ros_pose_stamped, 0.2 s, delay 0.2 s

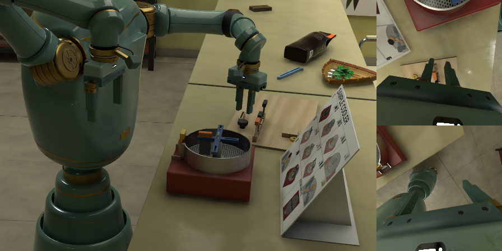R 280 -338 310, 0 0 -100, 0 -100 0, 110. L 468 178 153, 0 0 -100, -97 26 0, 27. Base. Camera 958 -1521 897, -33 84 -42, 92 39 5
right_pose: {position: {x: 0.2795, y: -0.3376, z: 0.3097}, orientation: {x: -1.000, y: -0.001, z: 0.001, w: 0.001}}
right_gripper: {position: 0.1100}
left_pose: {position: {x: 0.4679, y: 0.1776, z: 0.1531}, orientation: {x: 0.609, y: -0.793, z: -0.001, w: 0.000}}
left_gripper: {position: 0.0269}
base: {forward: 0.0000, left: 0.0000, turn_left: 0.000}

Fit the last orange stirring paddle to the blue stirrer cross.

left_pose: {position: {x: 0.4814, y: 0.2410, z: 0.1374}, orientation: {x: 0.717, y: -0.697, z: 0.001, w: 0.000}}
base: {forward: 0.0000, left: -0.0001, turn_left: 0.000}
